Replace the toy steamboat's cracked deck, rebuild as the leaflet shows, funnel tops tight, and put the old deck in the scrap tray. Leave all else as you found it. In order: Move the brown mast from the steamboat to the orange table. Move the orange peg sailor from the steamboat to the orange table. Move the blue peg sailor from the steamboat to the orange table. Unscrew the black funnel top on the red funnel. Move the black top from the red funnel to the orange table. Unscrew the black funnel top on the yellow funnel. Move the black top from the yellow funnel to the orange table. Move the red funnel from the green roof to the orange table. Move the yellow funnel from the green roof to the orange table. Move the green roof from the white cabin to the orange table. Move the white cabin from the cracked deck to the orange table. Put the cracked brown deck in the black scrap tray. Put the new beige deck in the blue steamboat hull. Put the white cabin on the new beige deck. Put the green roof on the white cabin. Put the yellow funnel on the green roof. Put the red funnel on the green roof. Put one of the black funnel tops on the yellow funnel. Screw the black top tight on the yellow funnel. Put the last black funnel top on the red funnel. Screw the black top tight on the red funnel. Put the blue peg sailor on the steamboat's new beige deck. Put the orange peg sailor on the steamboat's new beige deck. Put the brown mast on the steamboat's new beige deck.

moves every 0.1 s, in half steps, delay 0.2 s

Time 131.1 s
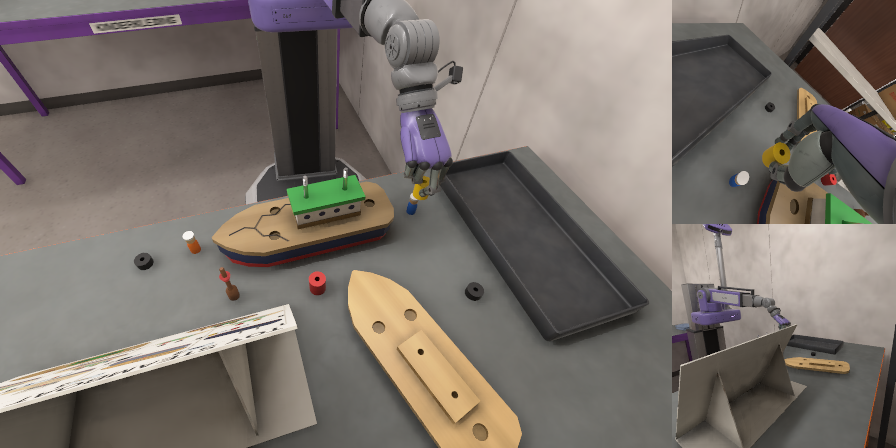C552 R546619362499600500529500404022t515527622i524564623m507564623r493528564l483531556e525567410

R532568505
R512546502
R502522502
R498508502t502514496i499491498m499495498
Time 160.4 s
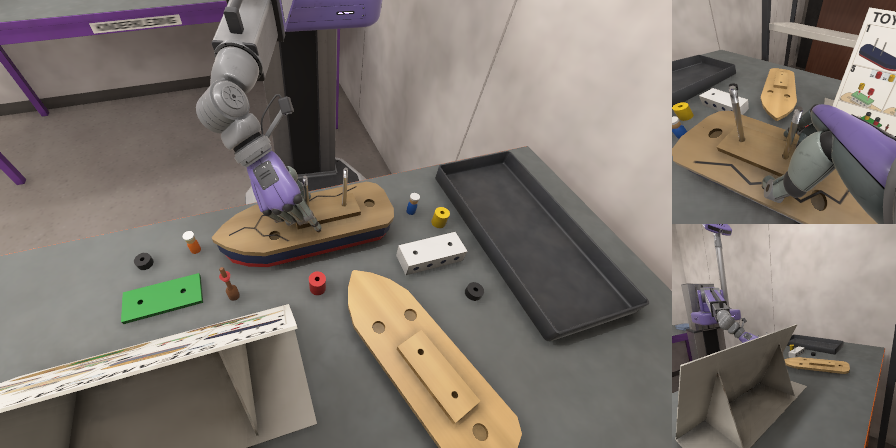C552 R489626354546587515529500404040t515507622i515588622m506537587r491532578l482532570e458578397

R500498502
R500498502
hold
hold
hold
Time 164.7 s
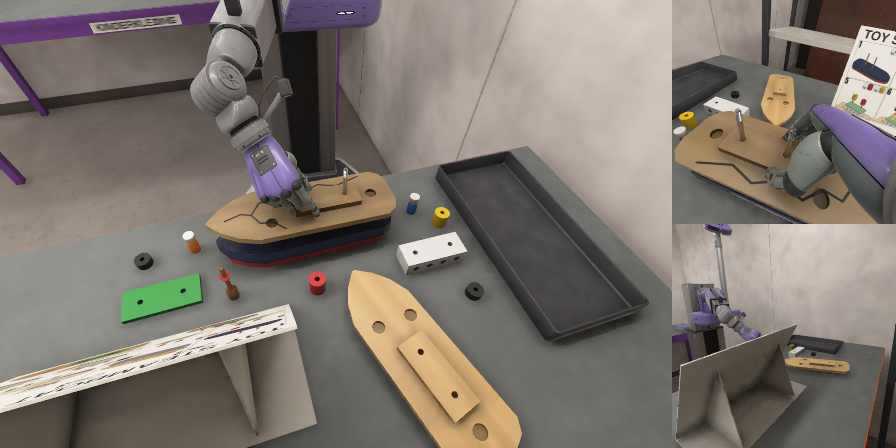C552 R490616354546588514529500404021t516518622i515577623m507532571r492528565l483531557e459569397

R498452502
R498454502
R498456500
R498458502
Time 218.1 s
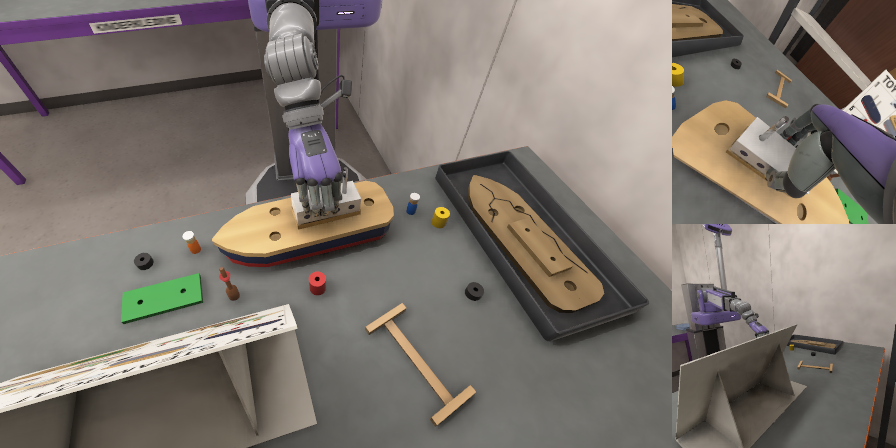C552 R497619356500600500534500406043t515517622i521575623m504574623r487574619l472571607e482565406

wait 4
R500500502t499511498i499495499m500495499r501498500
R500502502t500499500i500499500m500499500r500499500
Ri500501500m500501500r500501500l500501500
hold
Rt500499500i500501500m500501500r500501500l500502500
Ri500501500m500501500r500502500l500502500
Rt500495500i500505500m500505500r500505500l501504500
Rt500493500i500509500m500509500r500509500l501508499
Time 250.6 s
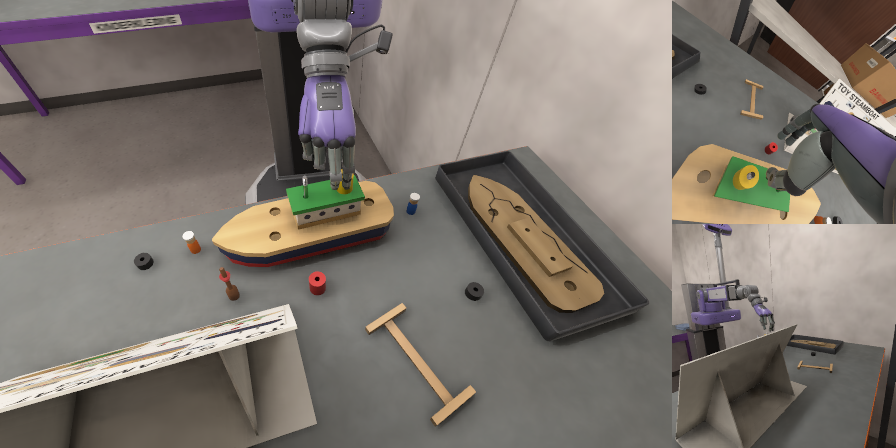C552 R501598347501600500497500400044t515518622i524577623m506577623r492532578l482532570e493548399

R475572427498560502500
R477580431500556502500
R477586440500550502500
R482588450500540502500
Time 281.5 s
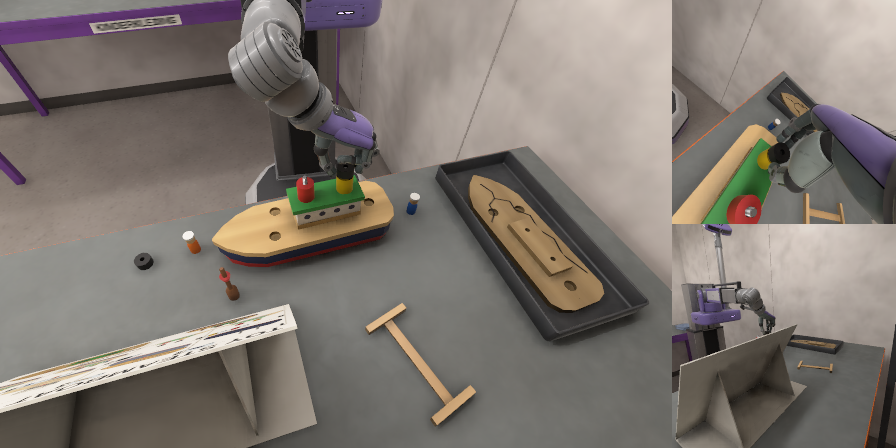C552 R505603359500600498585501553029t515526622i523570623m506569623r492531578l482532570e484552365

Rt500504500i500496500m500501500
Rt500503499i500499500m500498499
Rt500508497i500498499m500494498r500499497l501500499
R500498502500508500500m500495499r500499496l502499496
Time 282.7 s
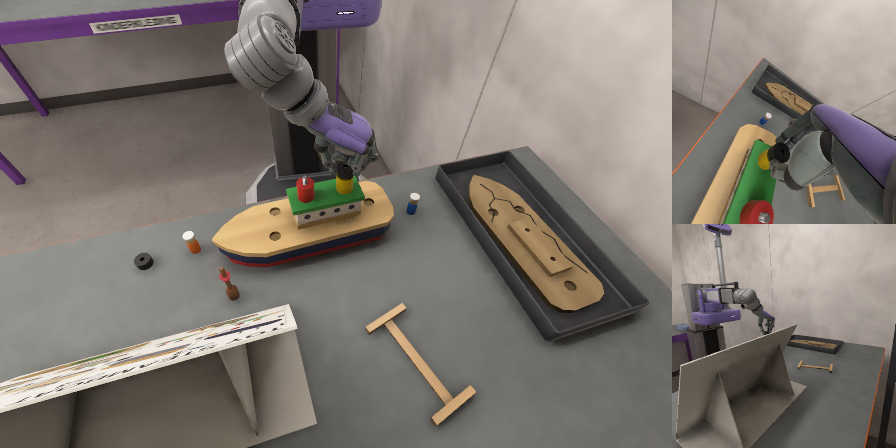C552 R505603359499600501599501490022t516529622i523566623m506566623r492529570l484530561e477552386

R500498502496618499500r500499496
R500498502498618500500
R500500502498618502500i499495499r500500497l500501498
R500500500498618502500
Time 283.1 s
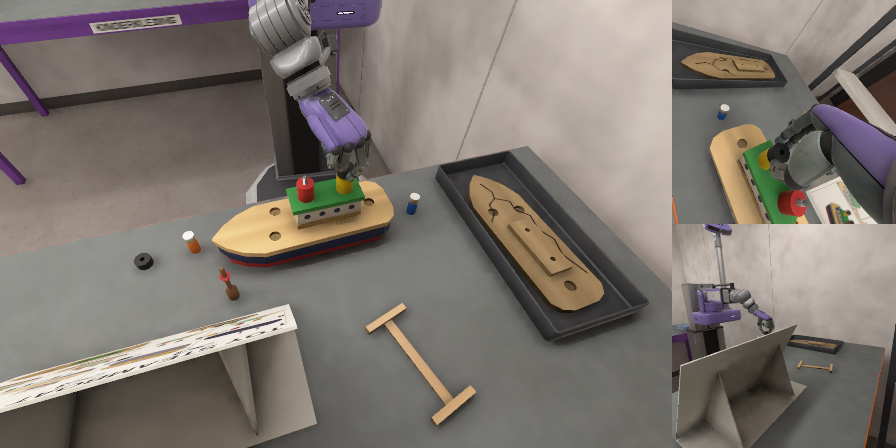C552 R505603359500600501561501421022t515529622i524565623m507566623r492528567l483531558e485552405

R500498500498618502500
R500498500498618502500m499492497r500501498
R498500500497618504500
R498500500499618504500
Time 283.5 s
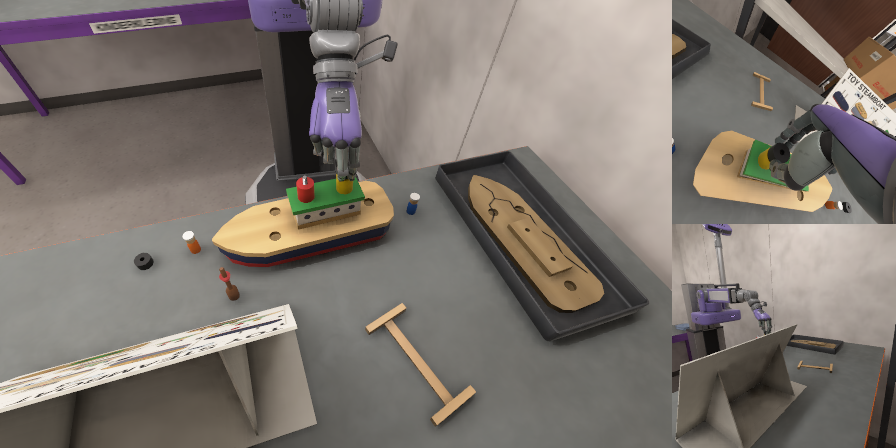C552 R505603359501600501485501401022t515529622i524565623m507566623r492528565l483531556e501552411

R498498500500618502500
R498498500502620502500
R498500500502620502500
R498500500502618502500
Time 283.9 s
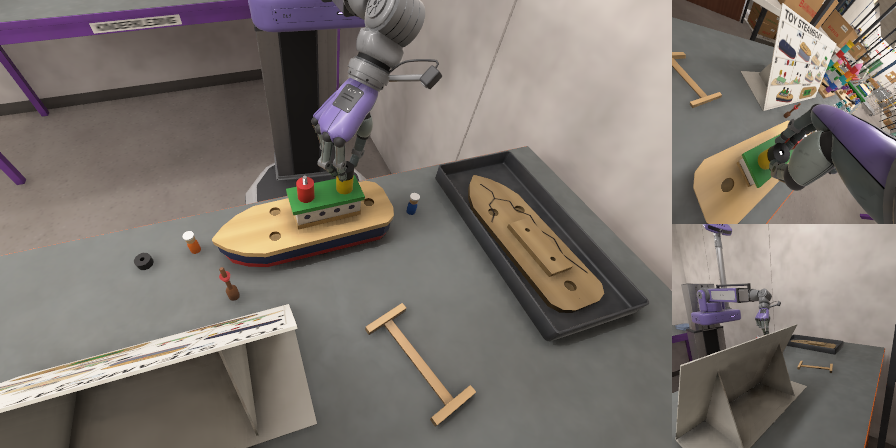C552 R505603359502600499418501443022t516529622i524565623m506566623r492529564l483531556e518552400

R498498500502620502500
R498498500504612501500t501510497i499497499m500495498
R498498500504578501500t500503499i500499500m500498499
R498498502502536500500t500499500i500501500m500501500r500500501
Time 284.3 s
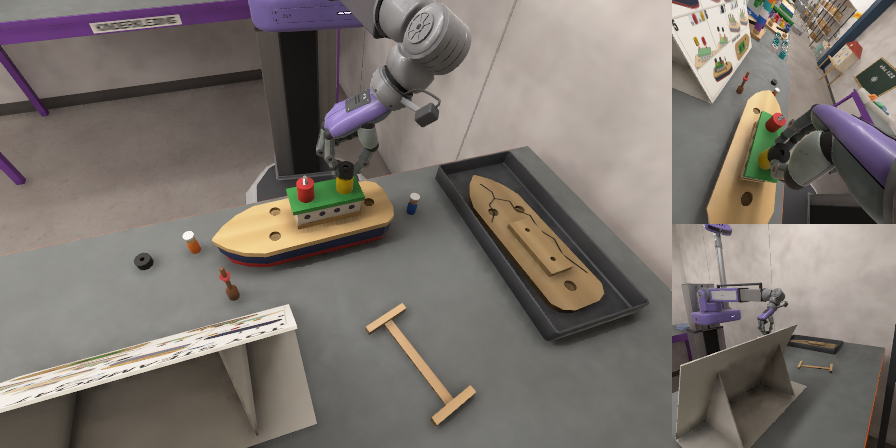C552 R505603359500600499402501520022t515529622i524565623m506566623r492529564l483531556e524552379

R498498502502506500500r500500501
R498498502502486500500t501499500i500501500r500500499
R498498502500458500500t501499500i500501500m500501500r500500499
R498498502500432500500t501497500i500503500m500503500r499500500l500500501
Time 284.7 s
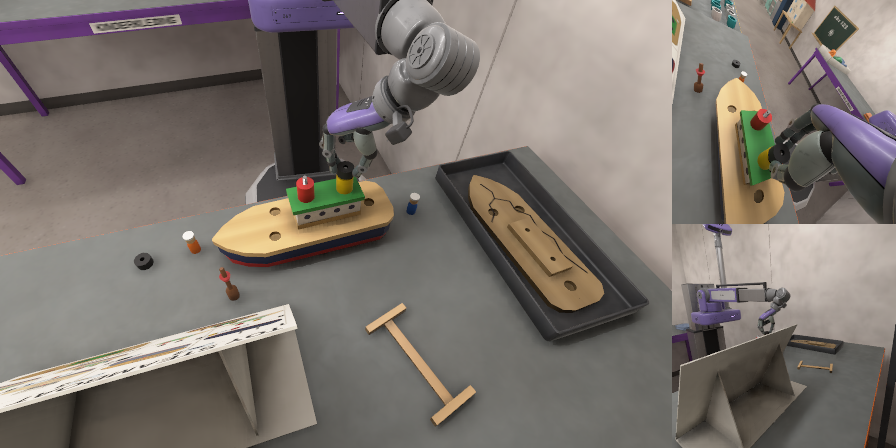C552 R505603359500600500409500542025t515527622i524567623m506568623r493529565l483531556e523552375

R498498502500406500500t500494500i500506500m500506500r500500503l500500502
R498498502500388500500t499493500r499501506l500499506
R497498504498382500500t499496500l500500510
R497498504498378500500t500499500r499503506l500500506
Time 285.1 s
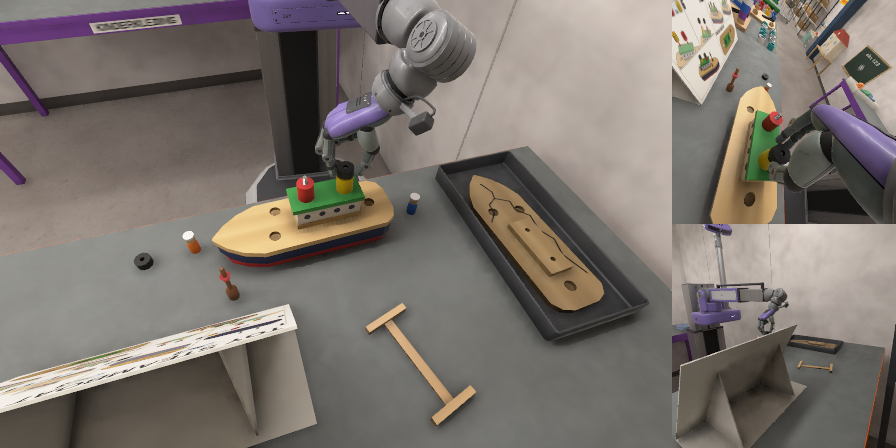C552 R505603359500600501400500493033t516523622i524571623m506572623r492529566l483531557e522552390

R497498504498378500500t500501500r500502507l500501508
R497498504498378500500r500500505l500501506
R498498502498378498500r500500504l500501506
R498498502496380497500l500501502
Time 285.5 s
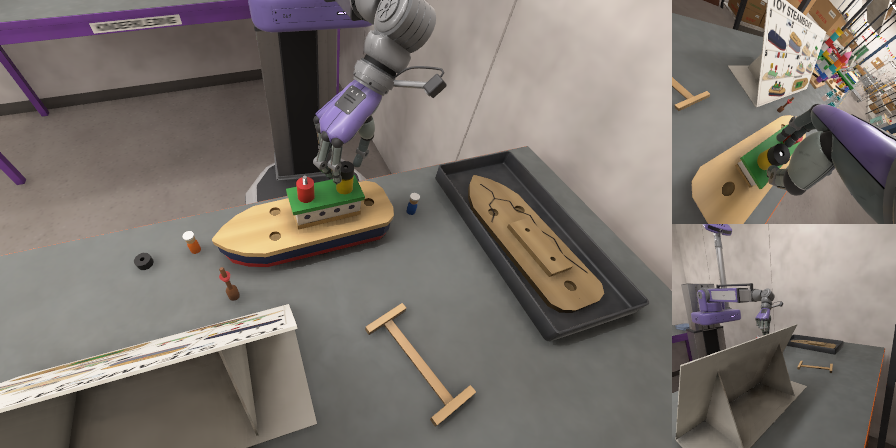C552 R505603359500600502438501422037t515521622i524573623m506574623r492531575l483531566e509552408

R498496502496380497500l500501502
R498496502496378497500
R496496499498378498500
R496498499499380496500
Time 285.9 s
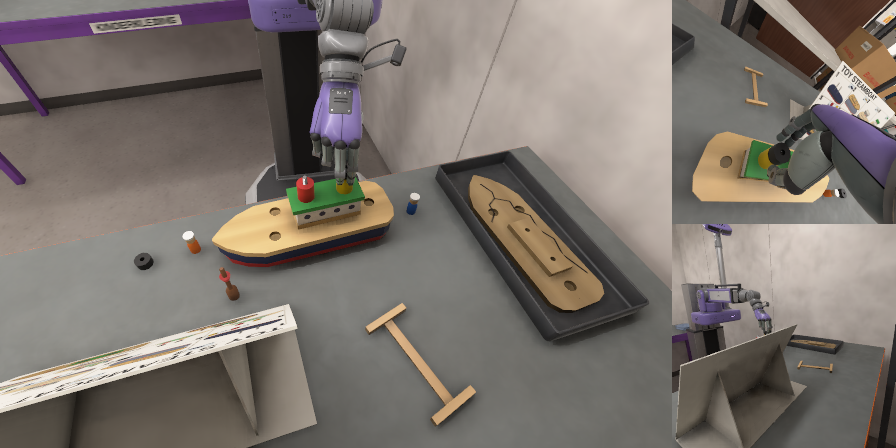C552 R505603360499600501515501401037t515521622i524573623m506574623r492531578l482532570e491552410

R498498500501380496500
R498498500501378496500
R498496498501378496500
R498496500502378498500t500502500m500497500
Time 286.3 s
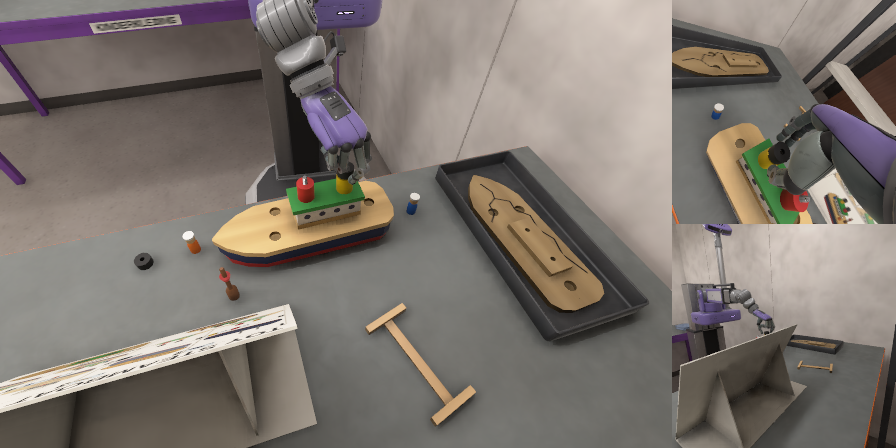C552 R505603359498600500583501445037t515521622i524573623m506574623r492531578l482532570e478552394

R498498500502378498500t500505500i500497500m500494500
R500498500502380498500
R500498500502378498500t500504500i500497500m500494499
R500496500502384500500t500504500i500497500m500494499
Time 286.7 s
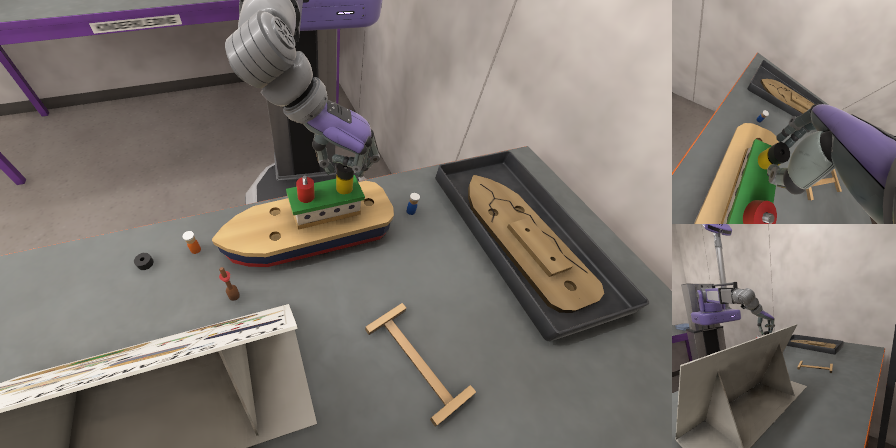C552 R505603359499600499597501524032t515524622i524572623m506570623r492531578l482532570e479552372

R500496500504424501500t500504500i500497500m500494500
R500496502504468501500t500504500i500497500m500501500
Rt500499500i499496500m500501500
Rt500501499i499500500m500498499
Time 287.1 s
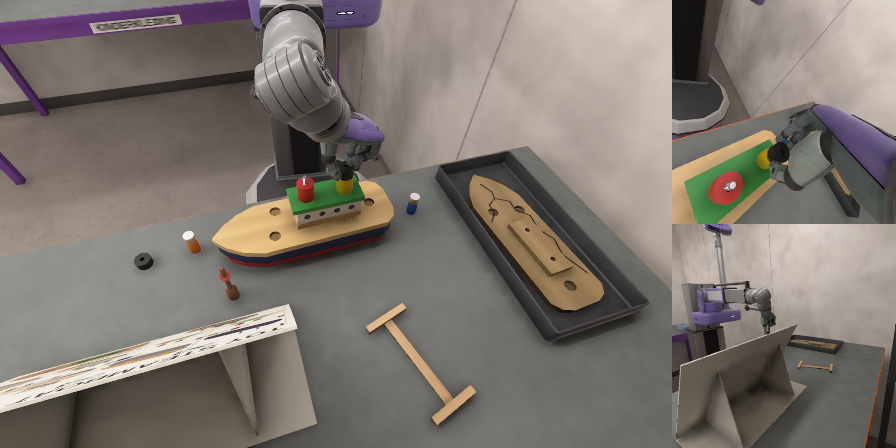C552 R505603359500600499563500577024t515528622i524568623m506565623r492531578l482532570e488552360

R498498502t500506498i499499499m500493498r500500498l500500499
R498498502500524500500t501511497i500497499m500492498r500499496l501499496
R496498501500568500500l502499496
R496498501500602500500t501511497r500499496l502500496
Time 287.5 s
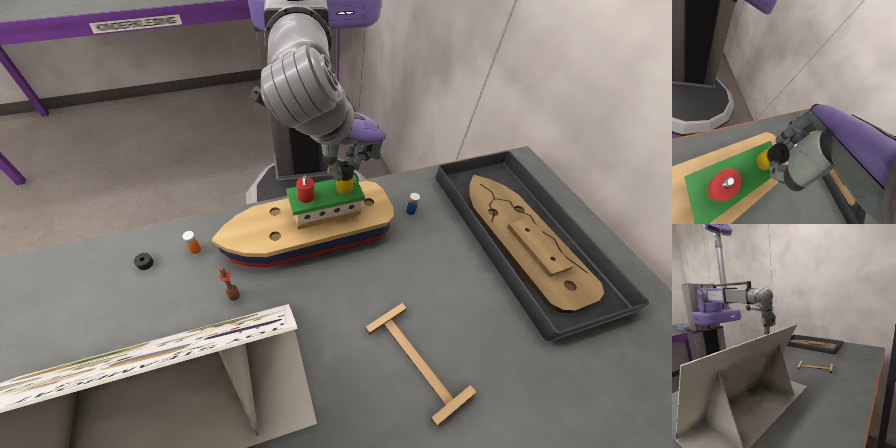C552 R505603359500600500564500577023t515528622i523568623m506565623r492531578l482532570e487552361

R498498502500616500500t502511497i499496499m499492497r500499496l502500496
R498498502498620500500t502512496i499495499m499491497r500499496l501499496
R497498504498620500500t503513496r500499496l501499496
R497498504498620500500r500499496l500499496
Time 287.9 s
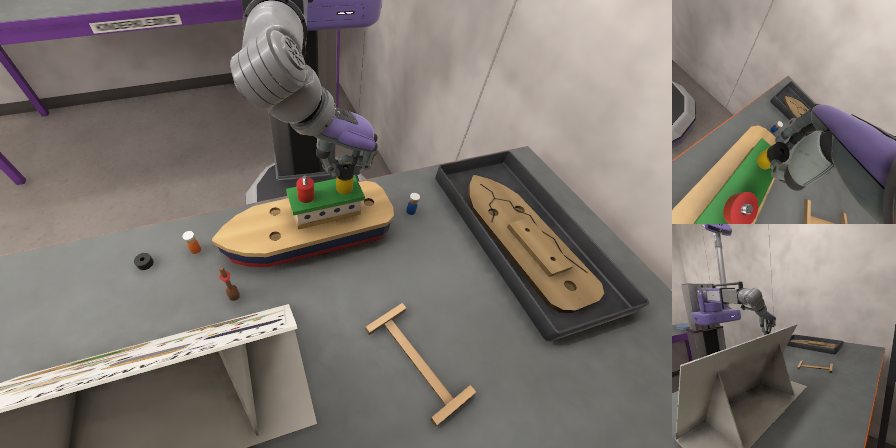C552 R505603359499600501598501521022t515529622i524567622m506565623r492530573l484531564e478552377

R498498502498618500500r500499496
R498498502496620499500r500499496l500500497
R497498504496620499500r500499496
R499498504498618500500
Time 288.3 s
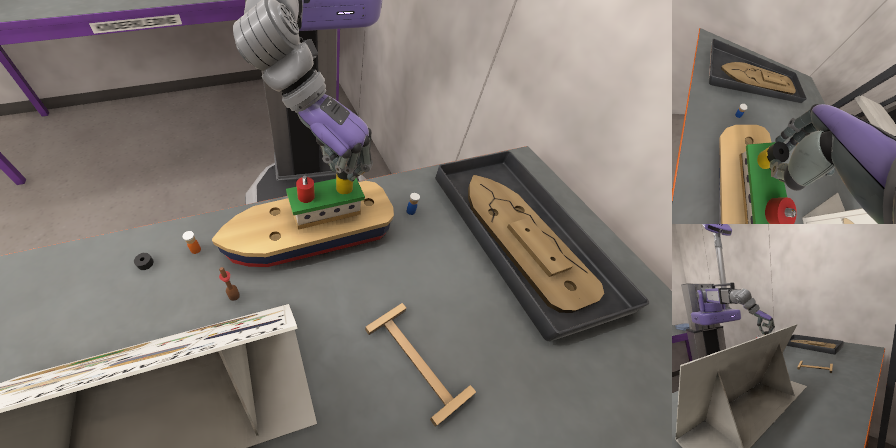C552 R505603359500600501582501443021t516529622i524567622m506564623r492529569l483530559e480552399

R500498502498618502500t501512496i499494499r500500497l500501499
R500498502498618502500
R502498502498618502500
R500500500498620502500r500501498
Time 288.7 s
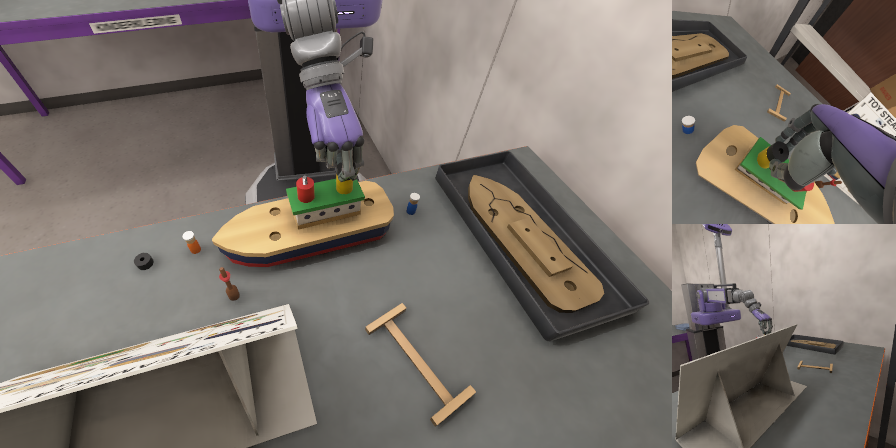C552 R504603359500600502515502401021t516530622i524567622m506564623r492528566l483531557e494552411

R500498500497620504500
R500498500499620504500
R500498498500620502500
R498498498500618502500
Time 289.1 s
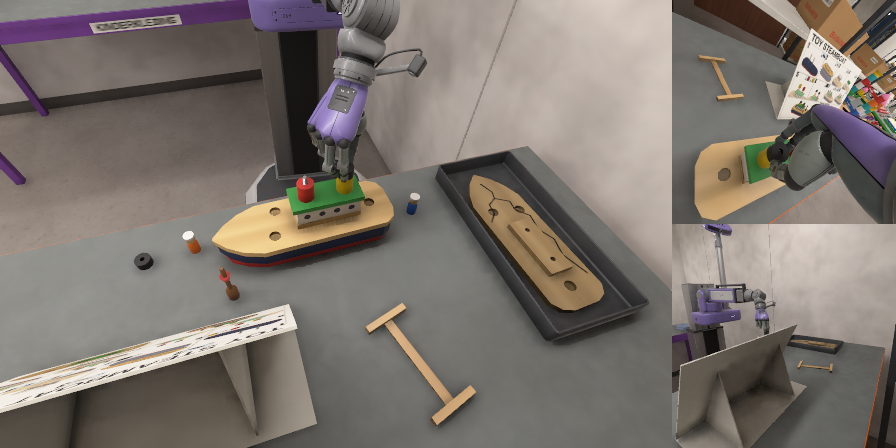C552 R505603360501600500439501421021t515529622i524566622m506563623r492529565l483531557e512552406

R498500498502618502500
R498500498502618502500
R498498498502620502500
R498498500502598502500t501507498i500498500m500497499
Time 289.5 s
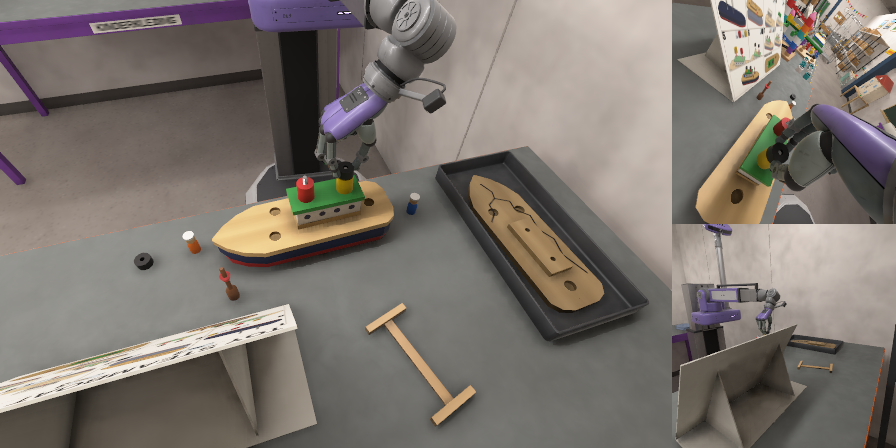C552 R505603360501600499401501490021t514528622i524566622m505563623r492529564l483531557e523552387

R496498499502556500500t501500500i501500500m500499500r500500501
R496498499t501499500i500501500m500501500r500500501
R496498499502496500500t501499500r500500499
R498500500500472500500i499502500m500501500r500500499
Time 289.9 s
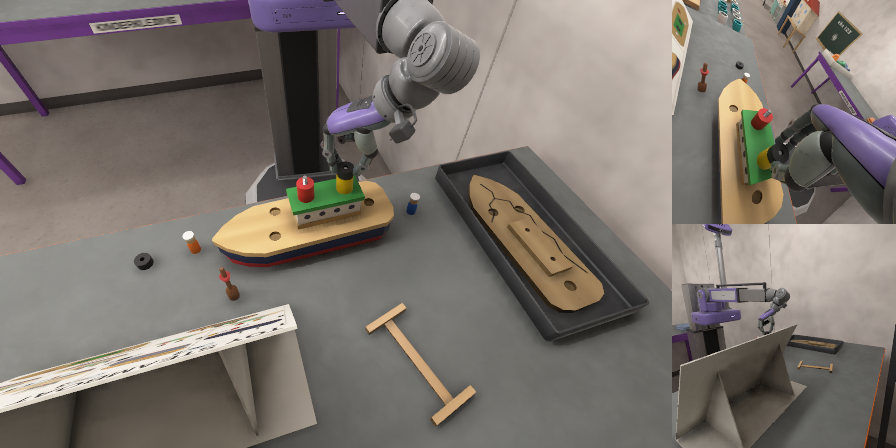C552 R505603360500600499410500543023t513527622i524566623m505564623r492529565l483531557e523552375

R498500500500446500500t501499500i500502500m500501500
R498498502500418500500t501496500i500505500m500505499r500500501
R498498502500396500500t501494500i500506500m500510499r500500503l499501504
R497498504500384500500t501496500m501510499r500499506l499500506
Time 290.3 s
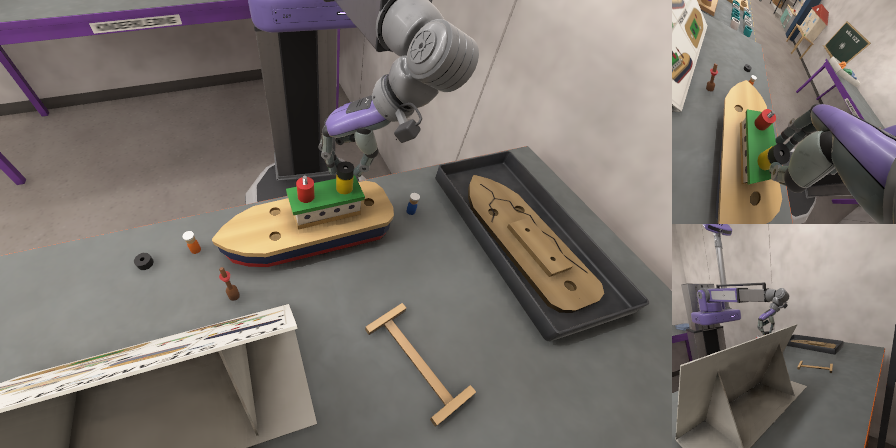C552 R505603359500600500402500520026t514526622i524568622m505566623r492529565l483531557e524552383

R497498504498382500500m501505500r499502509l500500510
R500498502498380500500m501500500r499502508l500501507
R498498502498378498500r499501504l500501504
R497498504498378498500r500501503l500501502
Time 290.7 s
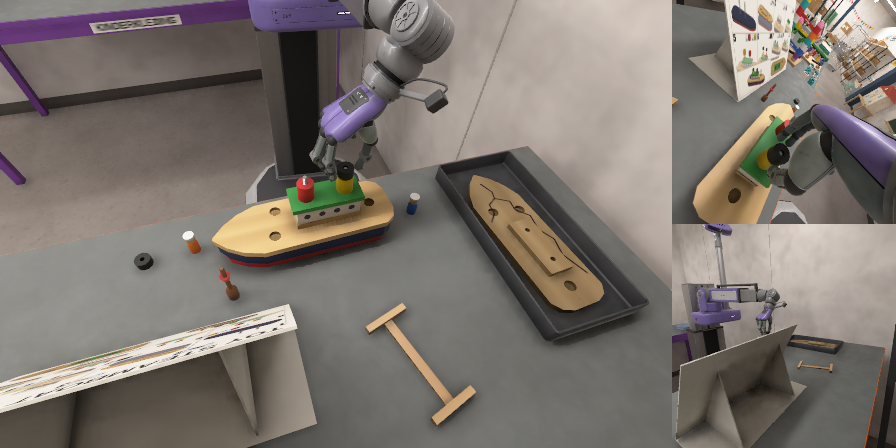C552 R505603359500600501416500445038t515521622i524573623m506575622r492529573l482531564e515552403

R497496504496380497500r500501503l500501502
R498496502496382497500r500501502
R496498499498384498500l500500503
R496498499498384498500
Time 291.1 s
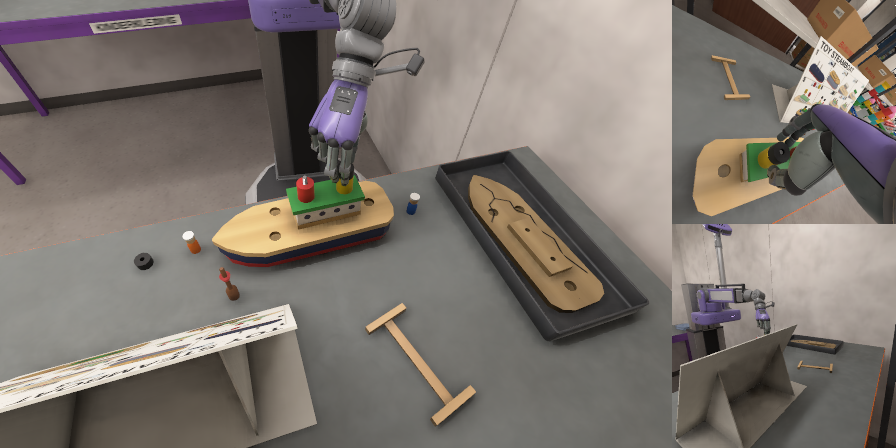C552 R505603360499600501485501401038t515521622i524574623m507574622r492531577l482533568e498552411

R498498500499380496500
R498496500499380496500l500500501
R498496498501380496500
R498496500503378496500
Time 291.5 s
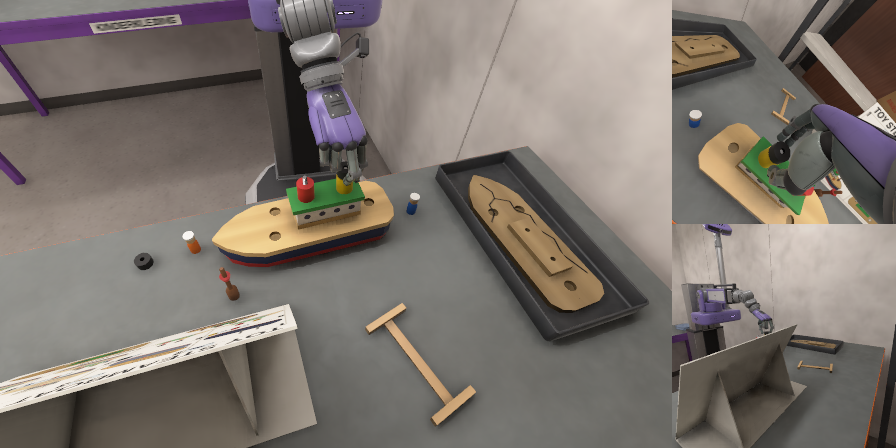C552 R505604360498600500561501421038t515521622i524574623m507574622r492531578l482532570e482552402

R498498500503378496500
R498498500503378496500t500503500i500499500m500498500
R500498500502380498500t500505500i500497500m500496500
R500496500502380498500
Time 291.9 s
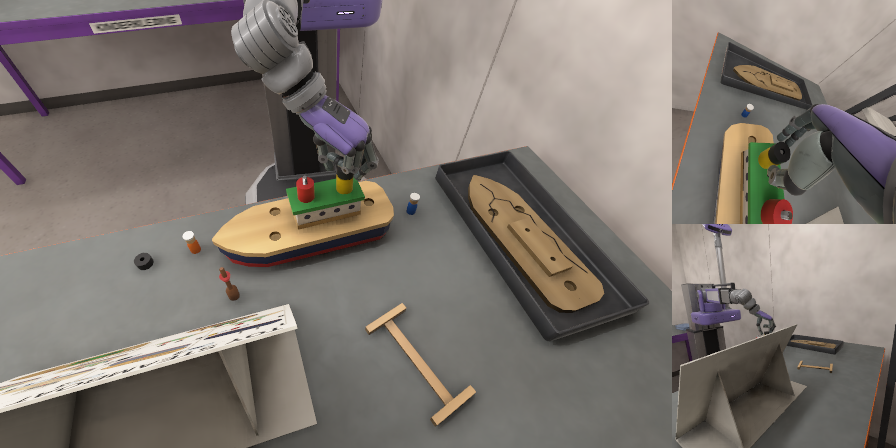C552 R505604359499600499600501492038t515521622i524574623m507574622r492531578l482532570e477552381

R500496500504378501500t500504500m500496500
R500496500504400501500t500504500i500498500m500496500
R500496500504442501500i500498500
Rt500503500m500501500
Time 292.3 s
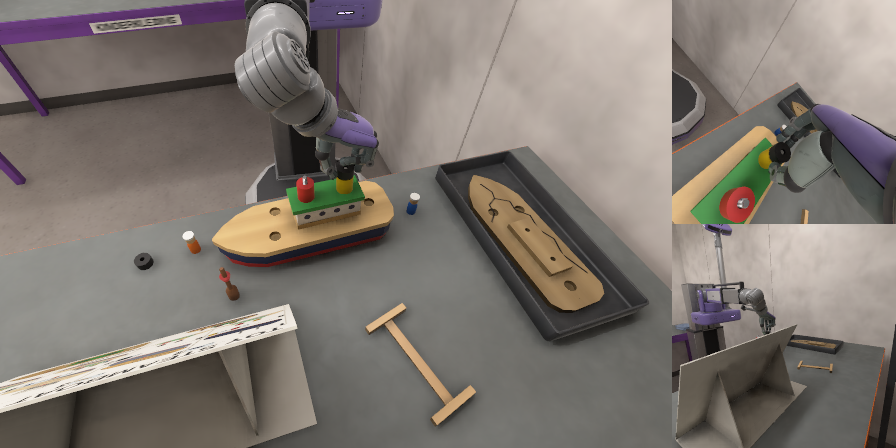C552 R505603359500600499574501567029t515526622i524571622m506569622r492531578l482532570e486552362

Rt500499500i500498500
hold
Ri500498500
Ri500498500
